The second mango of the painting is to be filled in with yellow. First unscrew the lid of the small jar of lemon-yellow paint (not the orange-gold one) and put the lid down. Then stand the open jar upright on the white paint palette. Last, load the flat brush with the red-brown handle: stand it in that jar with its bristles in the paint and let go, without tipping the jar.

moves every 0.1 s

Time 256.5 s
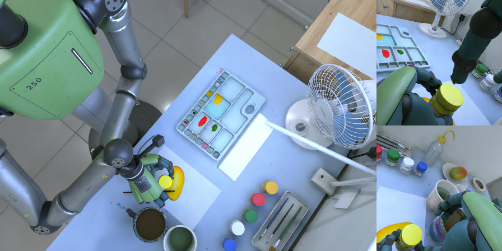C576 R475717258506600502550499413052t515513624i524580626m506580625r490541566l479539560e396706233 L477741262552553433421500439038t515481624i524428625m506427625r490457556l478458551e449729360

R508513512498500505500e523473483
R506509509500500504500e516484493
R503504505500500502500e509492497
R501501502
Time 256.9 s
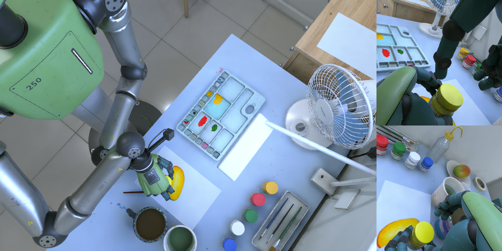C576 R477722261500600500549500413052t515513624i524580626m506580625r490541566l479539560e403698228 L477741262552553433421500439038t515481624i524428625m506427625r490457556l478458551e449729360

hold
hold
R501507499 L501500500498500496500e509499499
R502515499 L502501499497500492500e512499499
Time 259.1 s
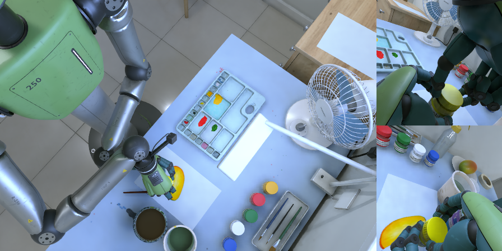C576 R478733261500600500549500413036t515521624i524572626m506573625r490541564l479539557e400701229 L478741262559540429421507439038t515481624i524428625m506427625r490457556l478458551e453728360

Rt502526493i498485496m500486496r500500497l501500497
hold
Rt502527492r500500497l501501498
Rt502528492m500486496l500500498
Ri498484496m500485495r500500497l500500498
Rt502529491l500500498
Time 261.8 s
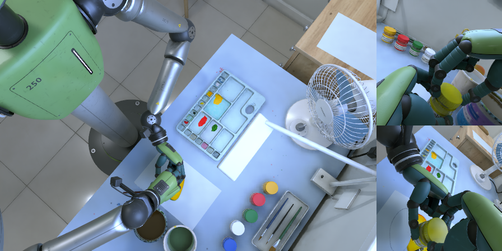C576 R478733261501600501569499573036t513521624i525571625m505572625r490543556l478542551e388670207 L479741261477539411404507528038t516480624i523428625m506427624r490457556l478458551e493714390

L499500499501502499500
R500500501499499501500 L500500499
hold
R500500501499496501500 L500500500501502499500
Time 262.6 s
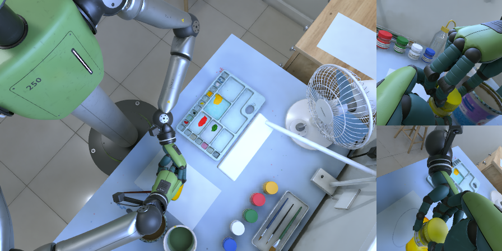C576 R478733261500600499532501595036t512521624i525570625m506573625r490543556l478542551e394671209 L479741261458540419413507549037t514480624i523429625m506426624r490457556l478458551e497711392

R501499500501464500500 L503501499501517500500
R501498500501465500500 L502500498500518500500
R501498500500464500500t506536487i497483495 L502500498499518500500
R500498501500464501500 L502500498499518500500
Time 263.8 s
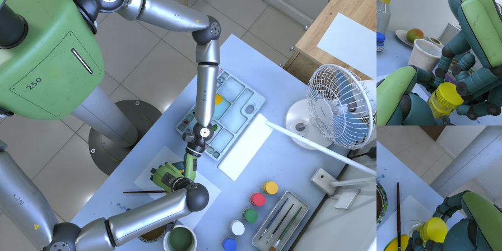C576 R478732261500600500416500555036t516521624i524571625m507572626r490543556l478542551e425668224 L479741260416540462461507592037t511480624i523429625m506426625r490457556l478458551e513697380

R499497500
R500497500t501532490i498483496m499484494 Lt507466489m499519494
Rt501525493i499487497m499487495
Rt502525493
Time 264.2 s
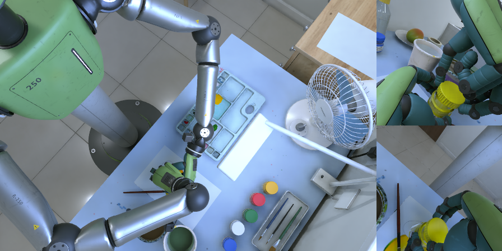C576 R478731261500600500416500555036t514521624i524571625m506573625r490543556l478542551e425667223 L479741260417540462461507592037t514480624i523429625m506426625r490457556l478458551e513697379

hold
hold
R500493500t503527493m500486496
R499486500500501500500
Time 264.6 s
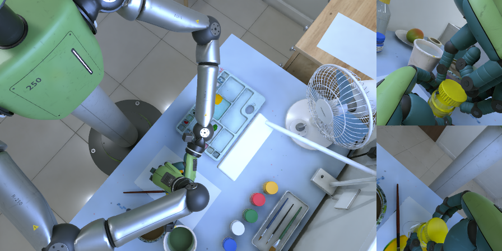C576 R478729261500600500417500555036t514521624i525571625m506573625r490543556l478542551e425667223 L479741260417540462461507592037t514480624i523429625m506426625r490457556l478458551e513697379

R497481498500507500500t503528492i497486496m500485495
R494482497500515500500t503529491
R490488496500524500500t504530491i497485496
R487495494500530500500t504532490i498484496m500484494e467500478 L500500501
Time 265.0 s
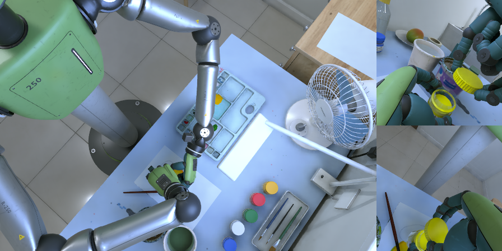C576 R475723259500600500435500576036t515521624i524571625m506573625r490543556l478542551e419665218 L479741260417540462461507592037t514480624i523429625m506426625r490457556l478458551e513697379

R485499493500534500500t504533489i498483496m500483494e462500477 L503500504500497500500
R485500493500535500500t504536488i498482495m500482494e458502478 L507500508500494500500
R485500494500535500500e456503481 L512500514501491500500
R485499493500534500500e455501483 L515501518502489499500
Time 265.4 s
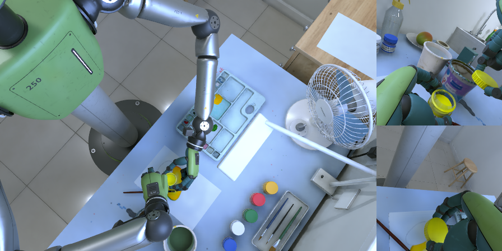C576 R468723256500600499482501598036t515521624i524571625m506573625r490543556l478542551e400665209 L484741264421541454452506587037t514480624i523429625m506426625r490457556l478458551e513697385

R485500493501534500500e454499486 L519501521502486499500
R486500493500535500500 L521501524501484500500
R485500493500535500500 L522502526501484500500
R485500493500535500500 L522502526502483499500t505465488m500518494
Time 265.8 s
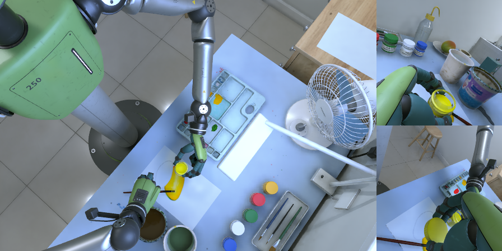C576 R462723254500600500535500594036t515521624i524571625m506573625r490543556l478542551e380665204 L494742274435543437432505574037t514480624i523429625m506426625r490457556l478458551e509696399

R485501493500535500500 L523501525502483499500
R484502494500534500500 L522501525502483500500
R484503493500535500500e462491499 L522501526502483500500
R484504493500535500500 L522501525501483499500
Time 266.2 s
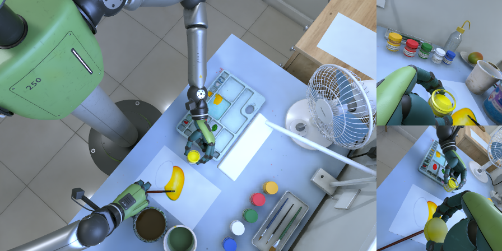C576 R455724251500600500577500563036t515521624i524571625m506573625r490543556l478542551e363662203 L504742284453545424416504554037t515480624i523429625m506427625r490457556l478458551e502696413

R484506493500535500500 L522502525501483499500
R484508493500534500500 L521502524502483499500
R484509493500534500500 L522501524502483499500e485500516
R483510492499535500500 L522501524502483500500
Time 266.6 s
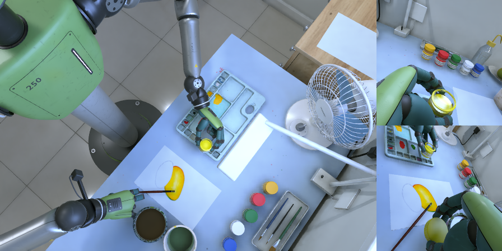C576 R448727248500600500599500517036t515521624i524571625m506573625r490543556l478542551e350662206 L515743295475548416405504531037t515480624i523429625m506427625r490457556l478458551e494697422

R483511492499535500500 L521501524501483500500e480504513
R483513491500536500500 L522502524502483499500e477508511
R483516491500536500500 L522502524502483499500e481506509
R482518491499535500500 L522501524502482499500e486503507
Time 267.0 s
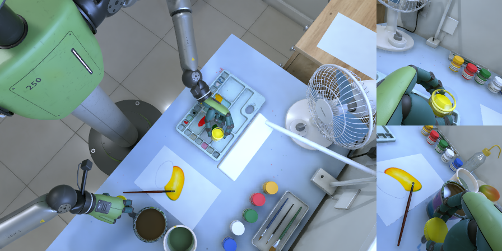C576 R440733244500600501593500464036t515521624i524571625m506573625r490543556l478542551e344668210 L526744305497551414400504506037t515480624i523429625m506427625r490457556l478458551e486698427

R481521492499535501500 L521501523502482499500e489503505
R481523491499535501500 L521501523502483499500e490504503
R481524490499535501500 L521501522502484499500e491505501
R481525491499535501500 L520502521501484500500e492505500
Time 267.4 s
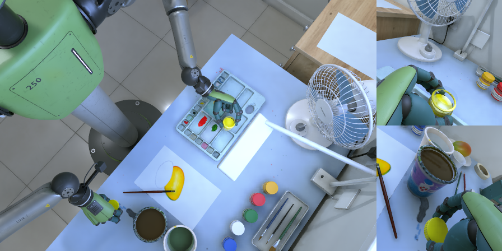C576 R431743241501600500562500421036t515521624i524571625m506573625r490543556l478542551e344677213 L537744315520553417402506480037t515480624i523429625m506427625r490457556l478458551e481700429

R481526492499533501500 L518501519501485500500e494506498
R483527492499531501500 L516501516502488499500e495505498
R487527494499523501500 L512501512501491499500e496504497
R492526497500514501500 L508500508501494500500
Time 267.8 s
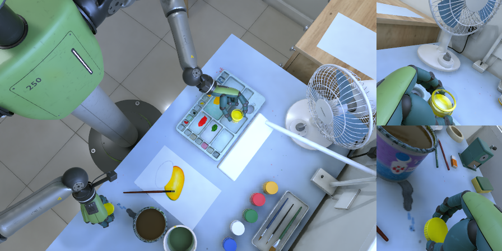C576 R425755238501600500527500404036t515521624i524571625m506573625r490543556l478542551e346687218 L544745322533554423407507464037t515480624i523429625m506427625r490457556l478458551e479702429

R496521499500507501500 L504500504501497500500t503466488
R499515499t505536487
R500508500
R499503500500500500500
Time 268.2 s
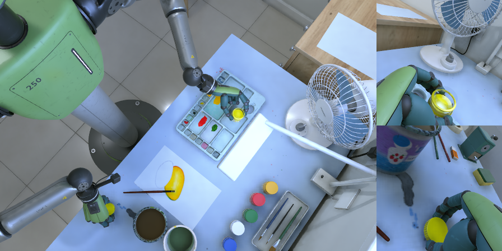C576 R424760238500600500523500403036t516521624i524571626m506573625r490543556l478542551e347690219 L544745322535554424407507463037t515480624i523429625m506427625r490457556l478458551e479702428

hold
hold
R500502500
R500504500
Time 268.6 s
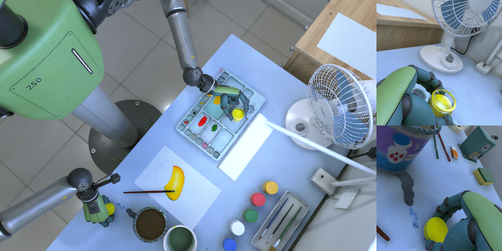C576 R424761237500600500523500403036t516521624i524571625m506572625r490543556l478542551e347690220 L544745322535554424407507463037t515480624i523429625m506426625r490457556l478458551e479702428

R500504500
R500505500
R500506500
hold
Lt502466489
hold
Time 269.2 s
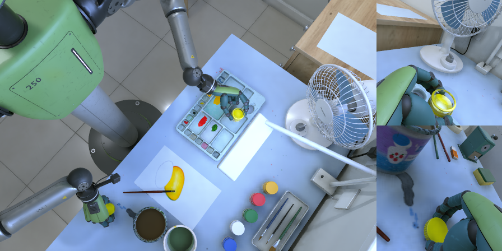C576 R424761237501600500523499403036t516521624i524571625m506572625r490543556l478542551e347690220 L544745322535554424407507463037t515480624i523429625m506426625r490457556l478458551e479702428

R500505501t502528492i498487497m500487496
R500503501t500510498i499495499m500495499
R500501501t500499500i500501500m500501500
R500500500t500499500i500501500 L500503499500502499500
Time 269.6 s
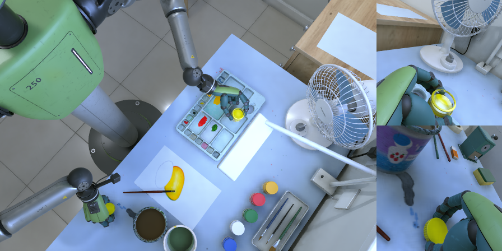C576 R424760238500600500523500403039t516518624i524572625m506573625r490543556l478542551e347690220 L544745322534554423407507463037t515480624i523429625m506426625r490457556l478458551e479702428

R500499500t500499500i500502500m500502500 L499506499499504499500e492504500
R500493500t500499500i500502500m500502500 L498509499499505499500e488506500
R500485500t500495500i500506500m500506500r500499501l500499501 L498510499500506498500e489506500
R501478501500501499500t500492500i500509500m500509500r500497503l500500503 L499511499500506498500e491505499
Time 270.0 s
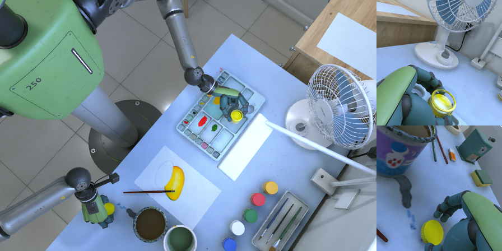C576 R424756238500600500523500403047t516515625i524577625m506578626r490542557l478542551e347689219 L544749322529553420405509471037t515480624i523429625m506426625r490457556l478458551e475704428

R502473504501502497500t499494500m500506500r500498506l500499504 L499511499499505499500e490506498
R504471507501503494500l501498506 L499511500499503500500e489508497
R505473509501504492500t499500500r500500503 L499511500500502500500e488508496
R504480508501504493500r500500502l500500502 L499508500e489508495
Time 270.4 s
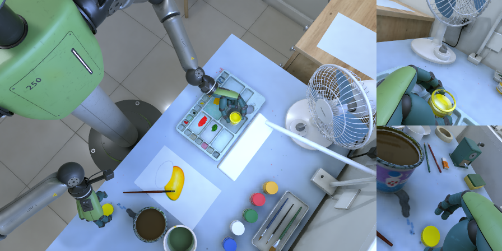C576 R426744241510599501518499402057t515511624i524582625m506582625r490540562l479540558e346687218 L543754321526552419403510476037t515480624i523429625m506426625r490457556l478458551e471707427

R503488505501503495500r500500502l500500502 L500506500e490507496
R502494503r500500502 L500503500
R500499501500501499500r500500502
R500500500r500500502
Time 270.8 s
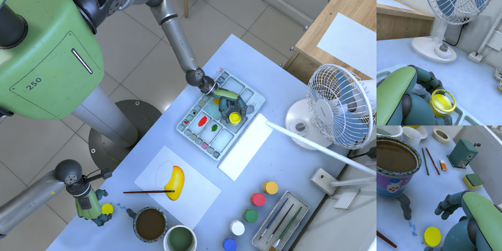C576 R427742242514599501515499401056t515511624i524582625m506582625r490540565l478540559e346688218 L543755321526552419404510476037t515480624i523429625m506426625r490457556l478458551e468709426

hold
hold
Rt500498501i499503501m500495498
Rt500491501i496511501m499482489
Rt500483500i494515500m499468472l500499500
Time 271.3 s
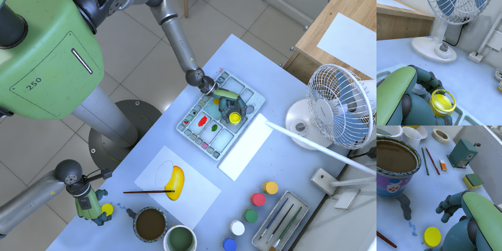C576 R427742242514599501515499401060t515505626i521590627m505568618r490540566l478540559e346688218 L543755321526552419404510475037t515480624i523429625m506426625r490457556l478458551e468709426

Rt500481498i494516498m500469461
Rt500487497i495512497m501482463
Ri497507498
Rt500497499
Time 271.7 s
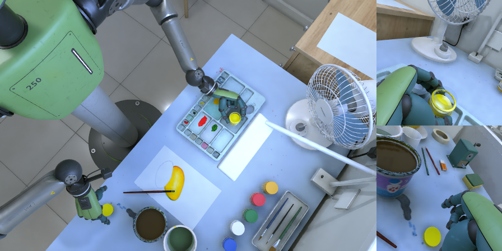C576 R427742242514599501515499401071t515489623i515606624m506544576r490540566l478539559e346688218 L543755321526552419404510476037t515480624i523429625m506426625r490457556l478458551e468709426

Rm500500497
hold
Rt500508502i500497501 Lt502474493i498513497m500514496
Rt500514502i500492502 L500501500t500491499i499504499m500505499
Rt501515500i500489502 Lt500501500i500499500m500499500e494503498
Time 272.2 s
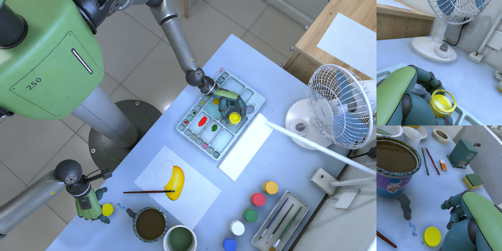C576 R427742242514599501515499401059t515498625i515600625m506544574r490540566l478539559e346688218 L543755321526552419404510476039t515482624i523429625m506426625r490457556l478458551e468709426

Rt500512496i500488500
Rt500509490i500489494 L500500501t500501500i500498500m500498500
Rt501511484i500490489 Lt500501500i500498500m500498500
Rt501509486i501489483 Lt500505500i500494500m500494500r500501501l500501501
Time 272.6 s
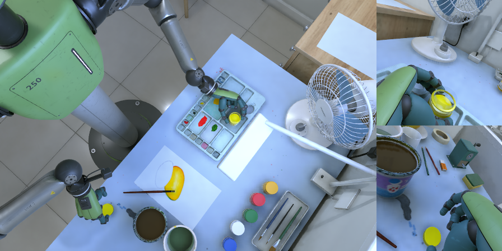C576 R427742242514599501515499401035t516513612i515583617m506544574r490540566l478539559e346688218 L543755321526552419404510476044t515484624i523426625m506423625r490457556l478459551e467710425

Rt501511492i501490488 Lt500509500i500490500m500490500r500500503l500501504
Rt500511497i501490494 Li500490500r500501504l500501503
Rt501511499i501490499 Lm500496500r500502507l501502503
Rt501506500i501495500 Ll501502503
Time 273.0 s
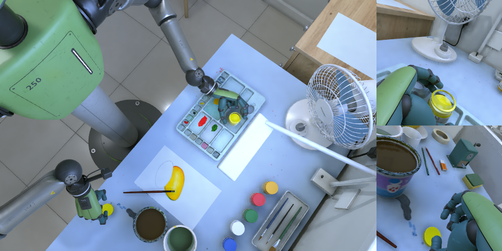C576 R427742242514599501515499401016t517526606i517570608m506544574r490540566l478539559e346688218 L543755321526552419404510476062t515492624i523415625m506414625r490459562l479461555e467710425

Rt500500499i501496498m500500499r500500499 Lr500501505l501501503
Rt499493500i500498500m501500500r499500500 Lr500500502
Rt500499500i500496500m500500501 Lr500500502l500500502
Rt500503500m500500501r500500501 Lt500499500r500500501
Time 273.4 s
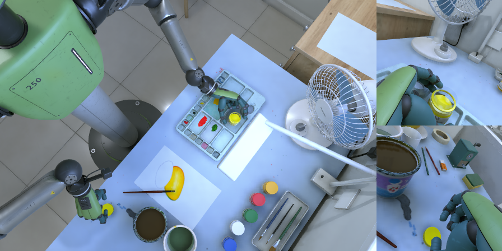C576 R427742242514599501515499401016t517524607i517566608m506544574r490540566l478539559e346688218 L543755321526552419404510476063t515492624i523415625m506414625r490460566l479461558e467710425

hold
Rt501504500
Rt501505498i501493497m500500499r500500499l501501499
Rt500501500i500499500m500501500r500501500l501500500
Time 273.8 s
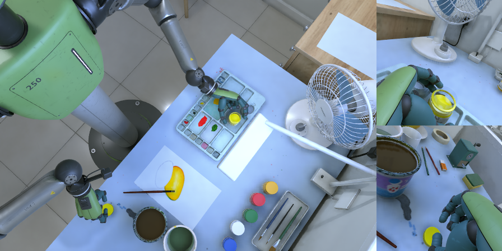C576 R427742242514599501515499401008t518530605i518562606m506543574r490540566l479539559e346688218 L543755321526552419404510476062t515492624i523415625m506414625r490460566l479462559e467710425

Rt500501499i500498499m500500499
Rt500499501i499503502m500500501r500500501l500500501
hold
Le494503498
Ri500501500
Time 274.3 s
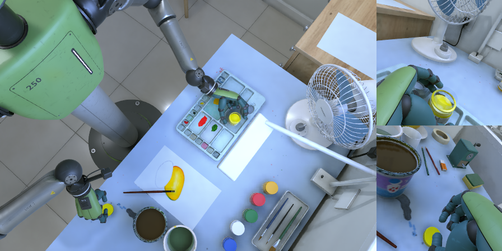C576 R427742242514599501515499401010t518529606i517564608m506544574r490540567l479539560e346688218 L543755321526552419404510476062t515492624i523415625m506414625r490460566l479462559e466710425

L500499500
R503501502
R505503503500500499500 L500498500
R507503503500501498500 L500493501
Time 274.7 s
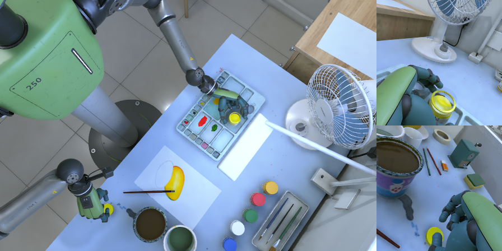C576 R429742243515599501515499401010t518529606i518565608m506544575r490540567l479539560e347689219 L543754322526552419404510475062t515492624i523415625m506414625r490460566l479462559e465710425

R507503503500501498500 L499487503
R509504505501501498500 L498483507
R511505506501502497500e511508502 L497481511
R513505507500502496500 L496481520501501501500
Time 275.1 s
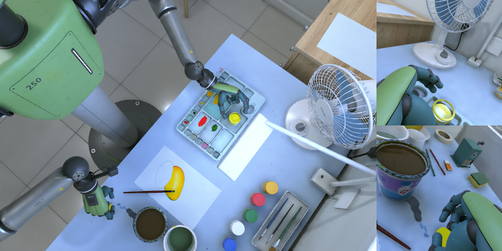C576 R433744245519598501512499401010t518529606i518565608m506544575r490540567l479539560e351692220 L542746326526553419403510476062t515492624i523415625m506414625r490460566l479462559e467706430

R515506507500502496500 L495480529e503469530
R516507508501502496500 L496480536501501502500e501462533
R517507508501502496500 L500481541502502503500e495461531
R518507509501502496500 L506482546503503504500e493459529
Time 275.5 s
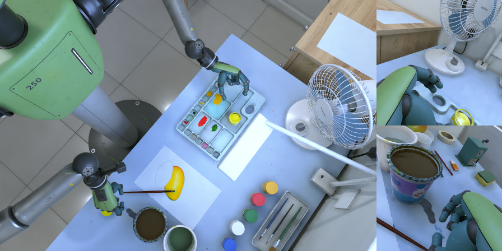C576 R441747248525597502509499400010t518529606i518565608m506544575r490540567l479539560e356698222 L541738342522556420403507478062t515492624i523415625m506414625r490460566l479462559e467690444

R518508509500502496500 L510483548503503505500e495456527
R518508509500503495500 L511485544503503505500e496459521
R517507508501503495500 L510487538503502504500e496466515
R515507507501502496500 L508490528502501502500e497476510
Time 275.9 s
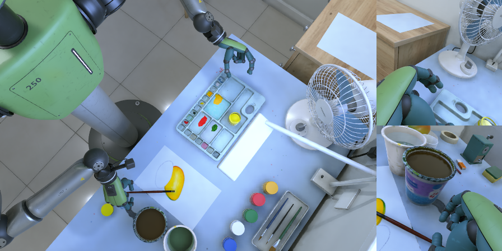C576 R449750251531595501505500400010t518529606i518565608m506544575r490540567l479539560e362703226 L546732360515561422402501482062t515492624i523415625m506414625r490460566l479462559e466672454

R514506507500502497500 L506493518501501501500e499483506
R512506507500502497500 L503497509e500492503
R512505506501501497500 Le500498501
R509504504501501497500 L500500500500500500500
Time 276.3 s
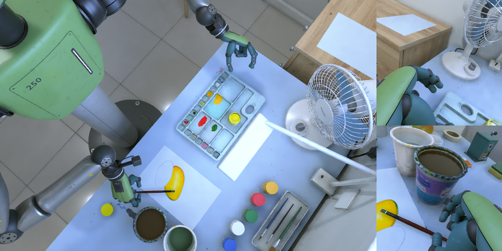C576 R455753254535594501503500400010t518529606i518565608m506544575r490540567l479539560e367707229 L547731364514561422401500483062t515492624i523415625m506414625r490460566l479462559e465667456

R507502503500501498500
R506502503
R505502502500501499500
R503502501
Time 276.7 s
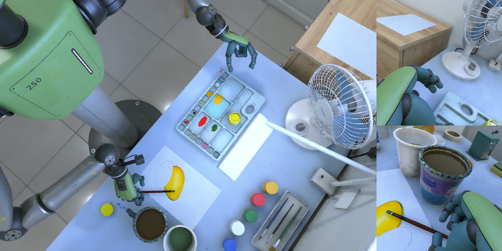C576 R457754255537593501502500400010t518529606i518565608m506544575r490540567l479539560e369708231 L547731364513561422401500483062t515492624i523415625m506414625r490460566l479462559e466667456

R501501501500500499500
hold
hold
R500505498
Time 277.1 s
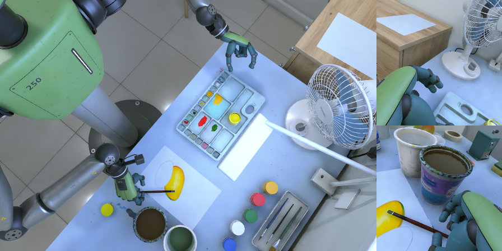C576 R457754255538593501502500400010t518529606i518565608m506544575r490540567l479539560e369708231 L547731364513561422401500483062t515492624i523415625m506414625r490460566l479462559e466667456

R500511496
R501516495500501500500
R501517496
R501515497e501501501
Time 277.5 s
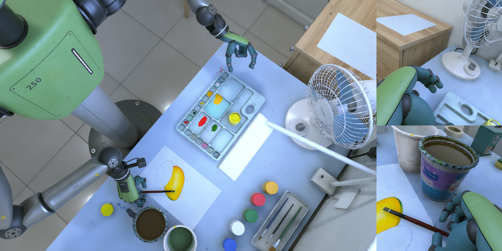C576 R458761253538593500501500400010t518529606i518565608m506544575r490540567l479539560e368709232 L547731364513561422401500483062t515492624i523415625m506414625r490460566l479462559e466667456

R500513499
R500510499
R500508500
hold
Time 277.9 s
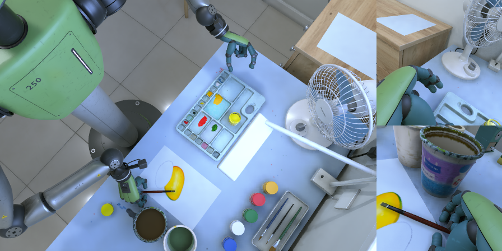C576 R458765253538593500501500400010t518529606i518565608m506544575r490540567l479539560e368710233 L547731364513561422401500483062t515492624i523415625m506414625r490460566l479462559e466667456

hold
hold
hold
Rt500503500i500497500
Rt500505500i501495500
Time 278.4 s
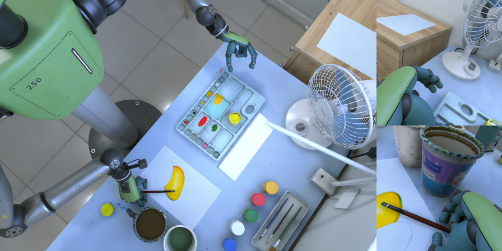C576 R458765253538593500501500400008t518531606i518563608m506544574r490540567l479539560e368710233 L547731364513561422401500483062t515492624i523415625m506414625r490460566l479462559e466667456

Ri501495500
Ri501495500
Ri500495500
Rt500501500i500495500
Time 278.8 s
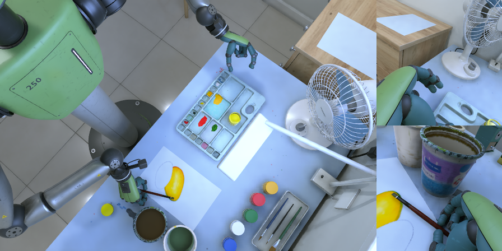C576 R458765253538593500501500400001t518535606i519557608m506544574r490540567l479539560e368710233 L547731364513561422401500483062t515492624i523415625m506414625r490460566l479462559e466667456

Rt500502500i500495500
Rt500503500i501495499
Rt500499500i500499499r500500499
Rt500504498i501495497m500500499r500500498l500500499
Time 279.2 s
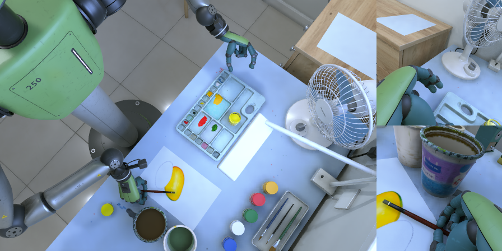C576 R458765253538593500501500400000t518535607i519554608m506543574r490540566l479539560e368710233 L547731364513561422401500483062t515492624i523415625m506414625r490460566l479462559e466667456

Rm500500497r500500497l500500498
Rr500500497l500500497
Rt501505498i501495498m500500497r500500497
Ri501494497m500500497r500500497l501501498
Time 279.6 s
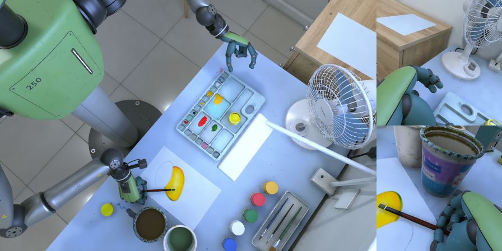C576 R458765253538593500501500400000t518536606i519553608m506544571r490540562l478539557e368710233 L547731364513561422401500483062t515492624i523415625m506414625r490460566l479462559e466667456

Rm500500497r500500497l501501498
R500497500i501495497m500500497r500500497l501501498
R500493500m500500497r500500497l500500498
R500489500m500500497l500500498
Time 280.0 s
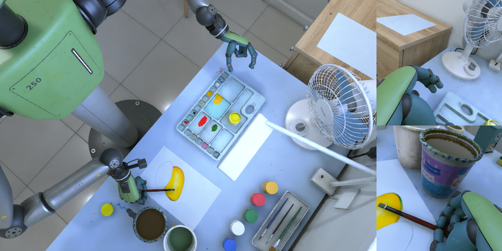C576 R458763253538593500501500400000t518536606i519553608m506544567r490540559l479540554e368710233 L547731364513561422401500483062t515492624i523415625m506414625r490460566l479462559e466667456

R501486501
R504482502m500500497r500501498l500501498
R505478504e510498497
R505479505e510497497
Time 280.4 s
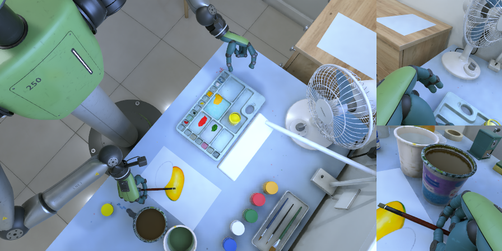C576 R459754254538593500501500400000t518536606i519553608m507544564r490541557l478541552e370709232 L547731364513561422401500483062t515492624i523415625m506414625r490460566l479462559e466667456

R504484503m500501499r499501499l500501499
R502492502
hold
Rr500502499
hold
R501499500
